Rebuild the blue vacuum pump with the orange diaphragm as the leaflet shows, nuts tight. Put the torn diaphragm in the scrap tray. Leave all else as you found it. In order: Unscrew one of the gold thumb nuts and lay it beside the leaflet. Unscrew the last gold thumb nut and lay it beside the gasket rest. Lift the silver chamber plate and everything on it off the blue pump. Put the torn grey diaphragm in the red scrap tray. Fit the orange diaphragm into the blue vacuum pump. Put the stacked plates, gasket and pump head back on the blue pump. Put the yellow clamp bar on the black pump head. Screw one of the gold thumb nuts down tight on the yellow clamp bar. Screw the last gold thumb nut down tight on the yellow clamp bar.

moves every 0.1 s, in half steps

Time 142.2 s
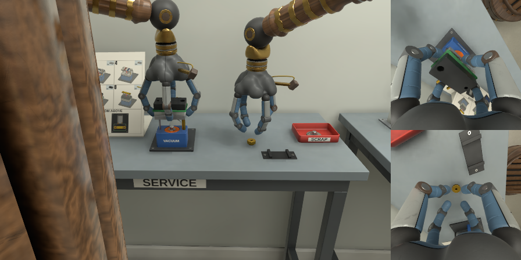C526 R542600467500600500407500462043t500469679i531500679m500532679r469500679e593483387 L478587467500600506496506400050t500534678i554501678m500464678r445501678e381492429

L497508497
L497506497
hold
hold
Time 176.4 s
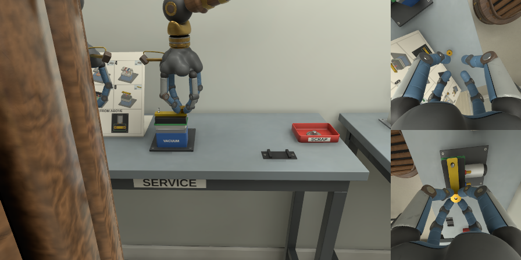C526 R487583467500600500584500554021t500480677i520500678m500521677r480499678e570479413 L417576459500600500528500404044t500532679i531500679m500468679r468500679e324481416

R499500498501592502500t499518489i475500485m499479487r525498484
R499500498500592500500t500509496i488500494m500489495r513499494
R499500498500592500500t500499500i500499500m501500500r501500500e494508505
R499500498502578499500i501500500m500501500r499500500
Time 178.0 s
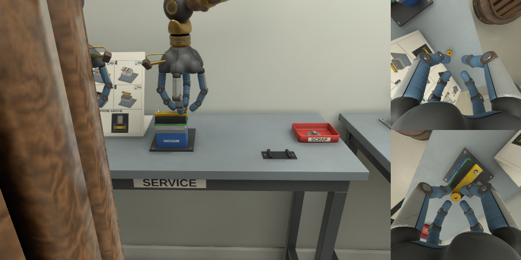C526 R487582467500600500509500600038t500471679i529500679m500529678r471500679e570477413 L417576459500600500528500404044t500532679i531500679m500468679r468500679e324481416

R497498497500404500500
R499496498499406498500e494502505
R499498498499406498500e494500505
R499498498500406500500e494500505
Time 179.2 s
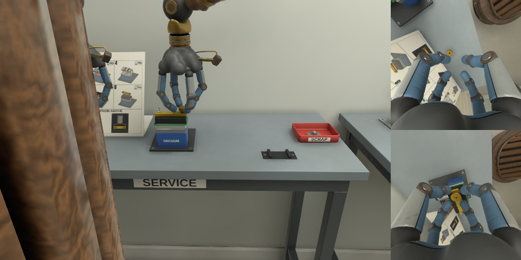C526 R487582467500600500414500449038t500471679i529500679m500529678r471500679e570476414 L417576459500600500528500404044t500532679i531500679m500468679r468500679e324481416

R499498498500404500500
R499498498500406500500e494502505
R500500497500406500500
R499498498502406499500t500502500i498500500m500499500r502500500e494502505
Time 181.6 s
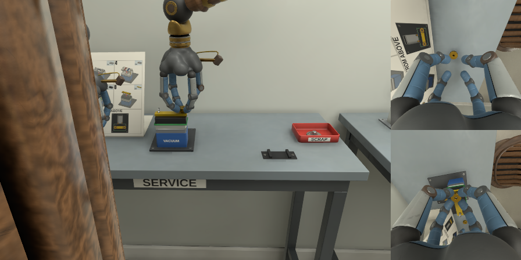C526 R487583467500600500411500455021t500480678i520499678m500521677r479500678e569476414 L414599466500600500573500432044t500532679i531500679m500468679r468500679e327495417

R497496497500594500500 L495518504500494500500
R497496497500594500500 L497508500502498499500
R497496497500596500500e494504505
R497496497502596499500
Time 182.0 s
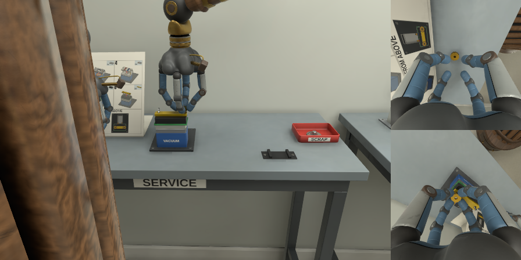C526 R487583467500600500401500517021t500480678i520499678m500521677r479500678e570476414 L414601467500600500574500433044t500532679i531500679m500468679r468500679e328497417

R496496498502594499500
R497496500501594502500e495506504
R499496498501596502500
R499496498500596500500
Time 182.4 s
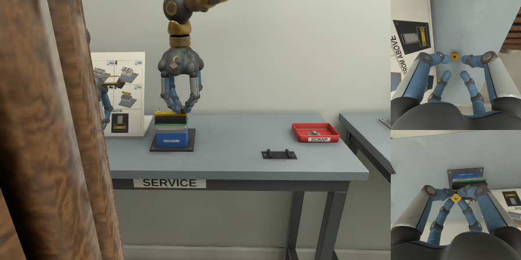C526 R487583467500600500445500584021t500480678i520499678m500521677r479500678e570477414 L414601467500600500574500433044t500532679i531500679m500468679r468500679e328497417

R497496500500594500500m498475485r526499484e494504505
R499496498503594500500
R499496498503596500500
R499496498500596500500e494504505
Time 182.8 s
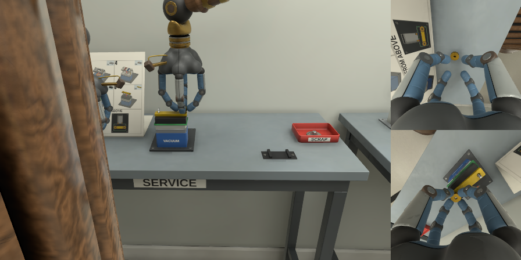C526 R487583467500600500515500599021t500480678i520500678m499521677r479499678e570478413 L414601467500600500574500433044t500532679i531500679m500468679r468500679e328497417

R499496498500594500500
R499496498502594499500
R499496498502596499500e498508504
R499496498500596500500e497504503
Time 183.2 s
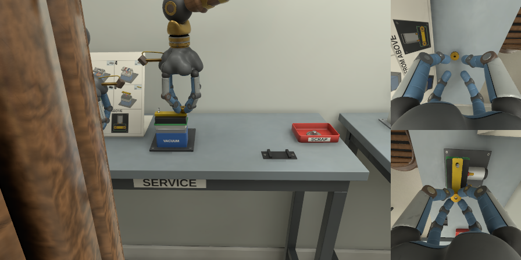C526 R487583467501600500577500564021t500480678i520500678m499521677r479499678e570478413 L414600467500600500574500433044t500532679i531500679m500468679r468500679e328496417

R499496498501594502500
R500494497502594499500t500514492i480500488m500480489r522501487e497504503
R499496498502596499500t500506497i492500496m500492496r509500496 L497494500
R499496498502594499500t500499500i501500500m500501500r499500500e495504504
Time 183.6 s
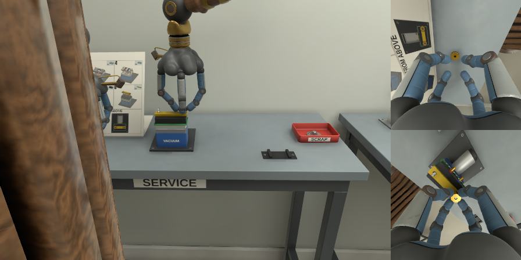C526 R487583467500600500600500497023t500480678i521500678m499522678r478499678e570479413 L414601467500600500574500433044t500532679i531500679m500468679r468500679e328496417

R500496497500566500500 Le504502502
R500496497500526500500t500498500i501500500m500501500r499500500
R499498498500476500500t500498499i501500499m500502499r498500499
R497500497500432500500t500495499i505500499m500505499r495500499
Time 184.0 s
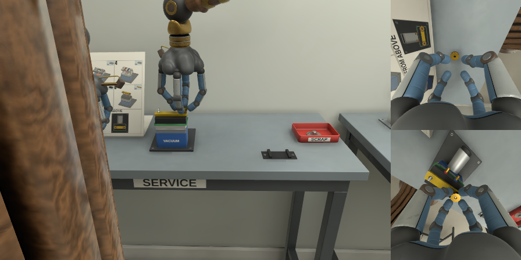C526 R487583467500600500600500492028t500476678i523500678m499524677r476499678e570479413 L414601467500600500574500433044t500532679i531500679m500468679r468500679e328496417

R497496497500410500500t500494500i507500500m500506501r494500500e495502504
R497496497500404500500t500496501i505500501m500504501
R497496497500404500500t500498501r498501501e495496504
R500496497500406500500i501500501m501501501
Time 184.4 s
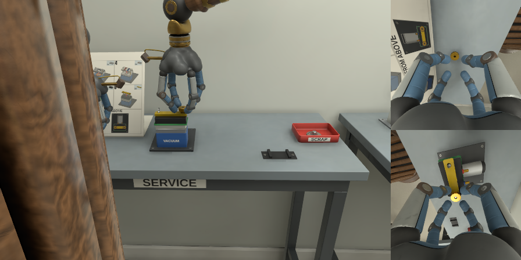C526 R487582467500600500580500560038t500471679i528500678m499528678r471500679e570478413 L414600467500600500574500433044t500532679i531500679m500468679r468500679e328496417

R499496498500406500500e494500505
R497498497500406500500
R497496497500406500500e495496504
R499498496500404500500
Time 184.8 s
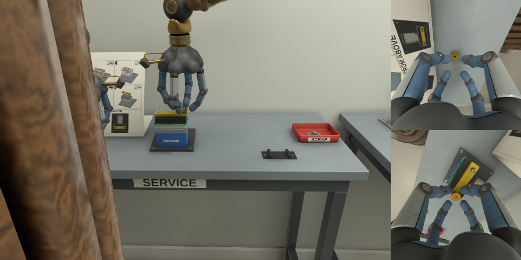C526 R487582467500600500520500598039t500471679i529500679m500529679r471500679e570477413 L414601467500600500574500433044t500532679i531500679m500468679r468500679e328496417

R499498498499404498500e491500508
R499498498499406498500
R499496498500406500500e495498504
R497498497500406500500
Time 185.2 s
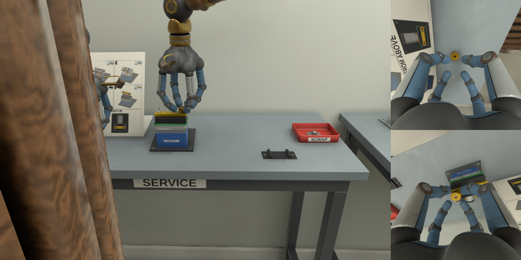C526 R487582467500600500449500586039t500471679i529500679m500529679r471500679e570476413 L414601467500600500574500433044t500532679i531500679m500468679r468500679e328496417

R497498497500406500500e494502505
R497498497500406500500
R499498498500406500500e494502505
R499498498500404500500
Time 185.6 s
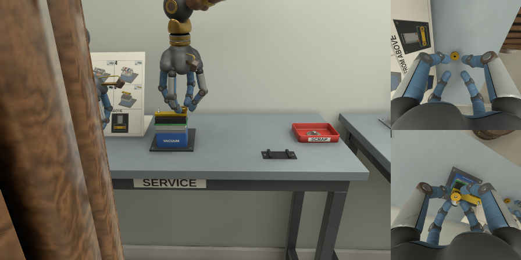C526 R487582467500600500405500531039t500471679i529500679m500529679r471500679e570476413 L414600467500600500574500433044t500532679i531500679m500468679r468500679e328496417

R499498498502404499500e494500505
R497498497502406499500
R497498497500406500500e494500505
R497498497500406500500
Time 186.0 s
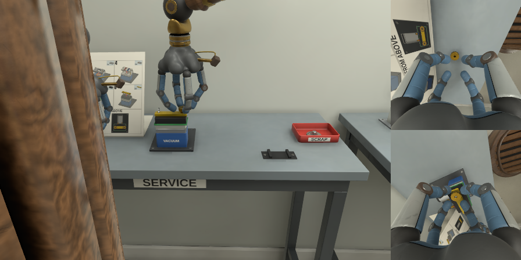C526 R487582467500600500408500460039t500471679i529500679m500529679r471500679e570476413 L414600467500600500574500433044t500532679i531500679m500468679r468500679e328496417

R499498498500406500500e494502505
R500498497500406500500
R499498498502406499500e494504505
R497500497502406499500
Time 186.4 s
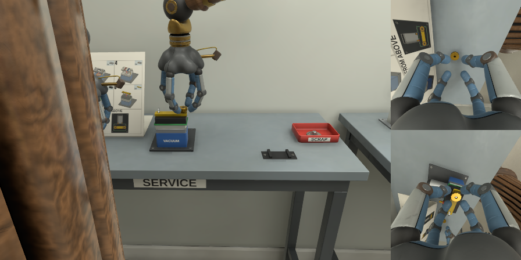C526 R487582467500600500458500409039t500471679i529500679m500529679r471500679e570476414 L414601467500600500574500433044t500532679i531500679m500468679r468500679e328496417

R497500497500404500500t500504500i496500500m500495500r505500500e494504505
R497500497500404500500t500505500i495500500
R499498498500406500500t500505500i495500500m500494500r506500500e494502505
R500498497500406500500t500505500i495500500m500494500r506500500
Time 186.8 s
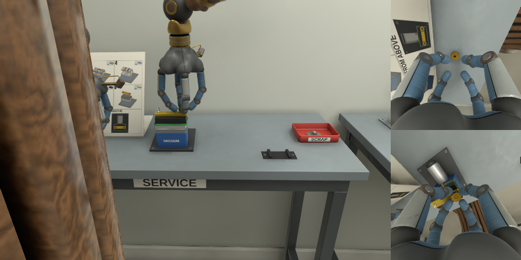C526 R487582467500600500529500404028t500476679i524500679m500524679r476500679e570476414 L414600467500600500574500433044t500532679i531500679m500468679r468500679e328496417

R500500497500410500500t500505500i495500500e495500504
R497500497500442500500t500504498i494500497m500493496r507500496
Rt500510494i484500491m500484490r516500490
R499498498500498500500t500513492i480500488m500479487r521500487
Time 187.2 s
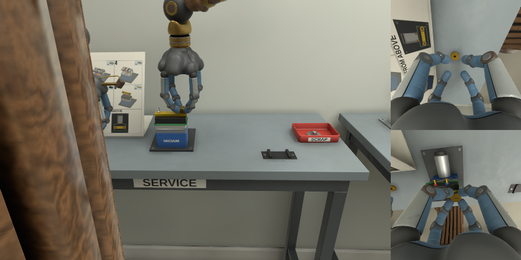C526 R487583467500600500561500420022t500479678i521500678m500521678r479500678e569475414 L414601467500600500574500433044t500532679i531500679m500468679r468500679e328496417

Rt500511493i483500490m500482490r517500490
R499496498502500499500i483500490r518501490
Rt500511494m501482490
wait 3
Rt500512493i482499489m501480488r519501488
Rt500514492i479499488m501478487r522501487 L499498498
Rt500516491i476499486m501475485r525501485
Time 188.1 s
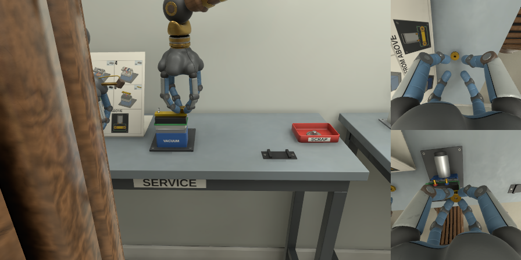C526 R487583467500600500561500420021t500480677i520500677m500521678r479500678e569475414 L414600467500600500574500433044t500532679i531500679m500468679r468500679e328496417

Rt500517490i475500484m501474484r526501484
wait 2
R499494498500540500500 L503506500
R499494498500580500500e494504505 L506512500
R499494498500594500500 L508522501
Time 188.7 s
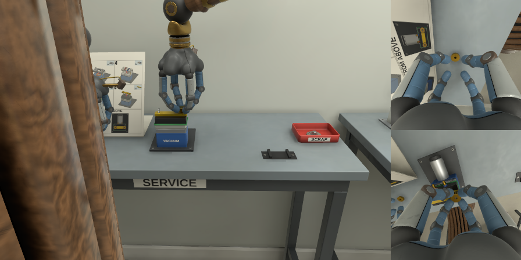C526 R487583467500600500543500410021t500480677i520500677m500521678r479501678e569476414 L415602467500600500574500433044t500532679i531500679m500468679r468500679e329497417

R497494497502596499500e494500505 L513532502
R497494497502596499500 L510534502
R499494498500594500500e495502504 L503528500
R499494498501594502500 L497524497t500496500i495500500m500505500r505500500
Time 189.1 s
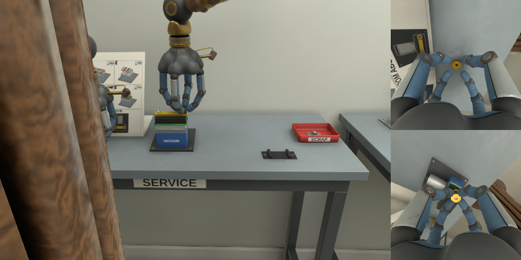C526 R487583467500600500472500404021t500480677i520499677m501521678r480501678e569476414 L417608468500600500574500433044t500532679i531500679m500468679r468500679e332502418

R497494497502596499500 L499520496t500490500i489500500m500511500r511500500
R497494497502596499500m499474483r525499484e492502507 L497514497t500489500i489500500m500511500r511500500
R497496497500594500500 L499506498t500496498i493500497m500506497r507500497
R497494497500594500500e494502505 Lt500492495i486500492m500514492r515500492
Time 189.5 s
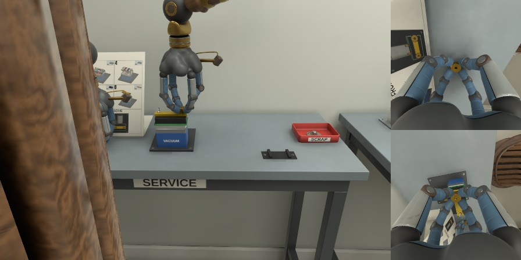C526 R487583467500600500411500455021t500480677i521499677m500521678r480500678e570477414 L417612468500600500574500433026t500523678i522500679m500478679r477500679e333504418

R499494498500594500500 Lt500487492i479500487m500521487r522500486
R499494498500594500500e495504504 L497498497t500489494i482499490m500518490r519500489
R499494498500596500500 Lt500490495i484499491m500516492r518499490
R497494497502596499500e494504505
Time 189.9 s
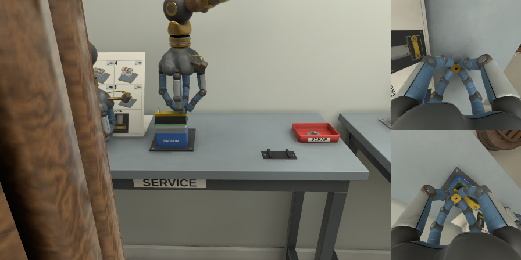C526 R487583467500600500403500526021t500480677i521499677m500521678r480500678e570477414 L417613468500600500574500433022t500521677i520501677m500480677r479501678e332504418

R497494497502594499500
R499494498501594502500e495506504 Lm500516491
R499494498501596502500
R499494498500594500500e494504505
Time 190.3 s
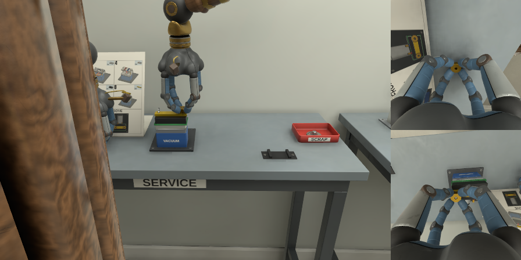C526 R487583467500600500445500584021t500480677i521499677m500520678r480500678e570478413 L417612468500600500574500433022t500521677i521500677m500479677r479500678e332504418

R499494498500594500500i475501484m499475485r525500485
R499494498502596499500
R499494498502596499500e495506504
R499494498500594500500 Le510496505
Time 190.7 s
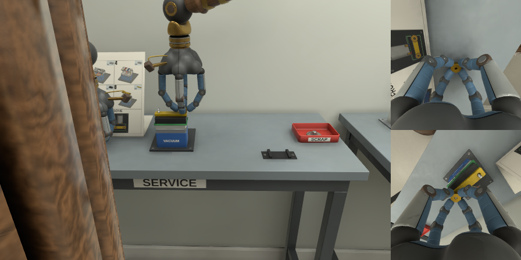C526 R487583467501600500515500599021t500480678i520499677m500520678r480500678e570479413 L417613468500600500574500433022t500521677i521500677m500479677r479500678e332504418

R499494498501594502500
R499496498503594500500e497504503
R499494498502594499500
R499494498500596500500
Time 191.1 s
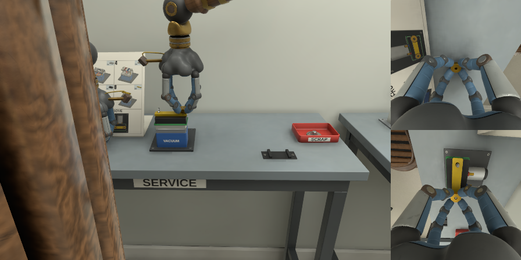C526 R487583467500600500576500564021t500480677i520500677m500521678r479500678e570479413 L417613468500600500574500433022t500521677i521500677m500479677r479500678e333504418

R499494498500596500500e495506504
R499494498502594499500t500510495i486500492m500485492r515500492
R499494498502594499500t500501499i499500499m500499499r502500499e495506504
R499496498503584500500t500499500i501500500m500501500r499500500
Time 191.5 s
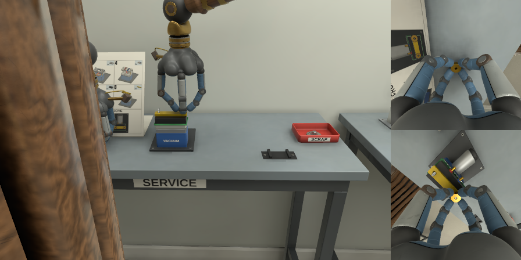C526 R487583467501600500600499497023t500479678i521499678m500521678r479500678e571480413 L417613468500600500574500433022t500521677i521500677m500479677r479500678e333504418

R499496498501546502500t500499500i501500500m500501500r499500500 Li484501491
R499496496500502500500t500498499i502500499m500501499r499500499
R499498496499454498500t500498499m500502499r499499499e491496508
R497498497500418500500t500495500i505500500m500505500r495500499
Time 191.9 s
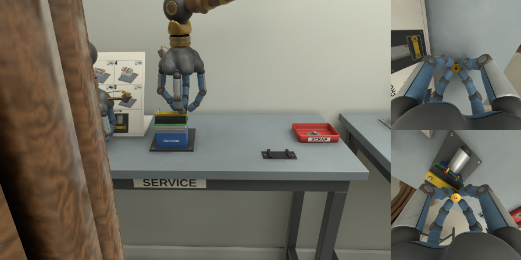C526 R487583467500600500600500492028t500476677i523500677m500523678r476500678e571481413 L417613468500600500574500433022t500521677i521501677m501480677r479500678e333504418

R497496497500406500500t500495501i505500501m500505501r495500500e494498505
R499496496500404500500i504500502m500504501r496500501e494496505
R499496498500404500500i503500501
R499496498500406500500t500499501e494500505
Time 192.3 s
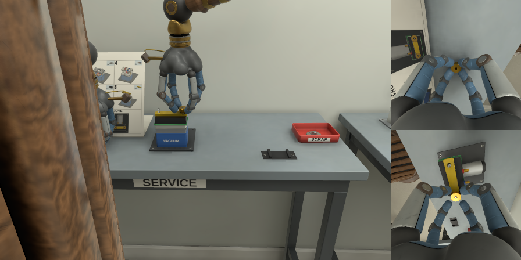C526 R487582467500600500580500560037t500471678i528499679m500528679r471500678e571480413 L417613468500600500574500433022t500521677i521501677m501480677r479500678e333503418

R497496497500406500500
R497496497500406500500e494496505
R497498497500406500500 Li484499491m499515492
R499496498500406500500e494496505
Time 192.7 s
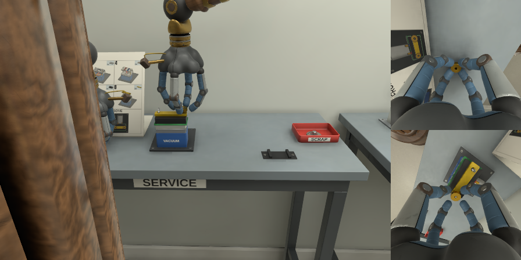C526 R487582467500600500520500598038t500471679i529499678m500529679r471500679e571478413 L417613468500600500574500433022t500521677i521501677m500480677r479500678e333503418

R499498498500406500500
R499498498502406499500e494502505
R497498497500406497500
R497496497499406498500e492500507
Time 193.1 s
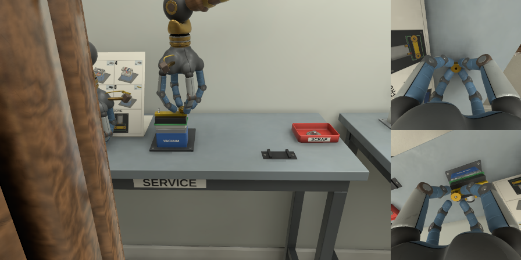C526 R487582467501600500450500587038t500471679i529499678m500529679r471500679e570478413 L417613468500600500574500433022t500521677i521501677m500479677r479500678e333503418

R497498497500406500500e495498504
R499498498500406500500
R500498497500406500500e494502505
R497498497500406500500
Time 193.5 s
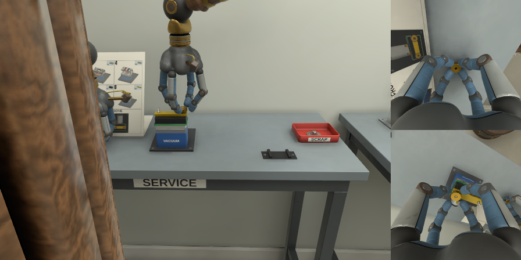C526 R487582467500600500405500532038t500471679i529499678m500529679r471500679e570477413 L417613468500600500574500433022t500521677i521501677m500479677r479500678e333503418

R497498497500406500500e494500505
R497498497499406498500
R499498498502406499500e494500505
R497498497500404500500
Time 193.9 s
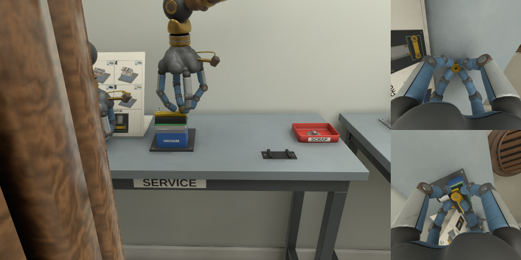C526 R487582467500600500408500461038t500471679i529499678m500529679r471500679e570476414 L417613468500600500574500433022t500521677i521501677m500479677r479500678e333503418

R499498496500404500500e495500504
R497498497500406500500
R497498497500406500500e494504505
R497500497500406500500t500502500i499501500m500499500r501500500
